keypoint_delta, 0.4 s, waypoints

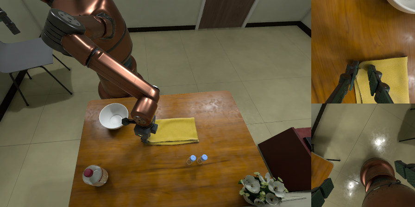R -614 348 608, 0 100 0, -77 0 63, 138. L -35 704 254, 0 100 1, 35 -1 94, 26. Camera 739, 1 84 54, 100 -1 0

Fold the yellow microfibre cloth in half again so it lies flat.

R500500500 L506456502501499507497499493
